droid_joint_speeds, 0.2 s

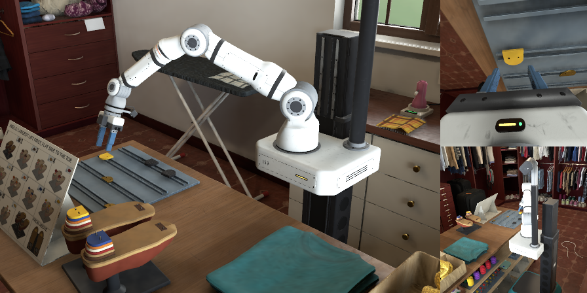R joints 60 56 71 31 44 -81, 491 -578 66, 41 1 -91, 0 100 1, 59. Torso joints 505. Base. Camera 1305 980 806, -61 -68 -41, -74 68 -2

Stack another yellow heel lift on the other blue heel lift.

[0.00, 0.00, -0.01, -0.01, -0.01, 0.01, 0.47, 0.000, 0.000, 0.000, 0.00]
